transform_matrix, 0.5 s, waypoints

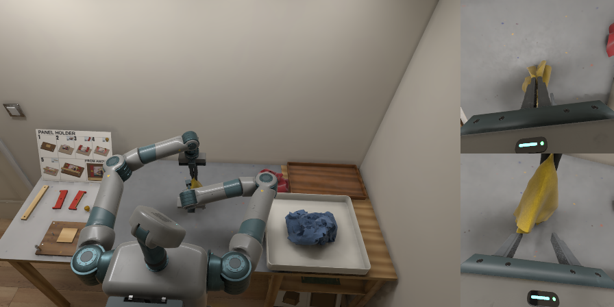R 527 -25 87, 47 3 -88, 6 -100 0, 76. L 638 -17 179, 0 0 -100, 6 -100 0, 4. Base. Camera -354 -232 1349, 71 2 -70, 5 -100 2
right matrix: 0.882 0.061 0.467 0.527 0.053 -0.998 0.030 -0.025 0.468 -0.001 -0.884 0.087; gripper: 0.076
left matrix: 0.998 0.058 -0.002 0.638 0.058 -0.998 -0.003 -0.017 -0.002 0.003 -1.000 0.179; gripper: 0.004
base: 0.000 0.000 0.000

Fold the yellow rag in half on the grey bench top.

right matrix: 0.882 0.061 0.468 0.526 0.053 -0.998 0.030 -0.014 0.469 -0.001 -0.883 0.089
left matrix: 0.998 0.057 -0.002 0.638 0.057 -0.998 -0.004 -0.017 -0.003 0.004 -1.000 0.179; gripper: 0.000
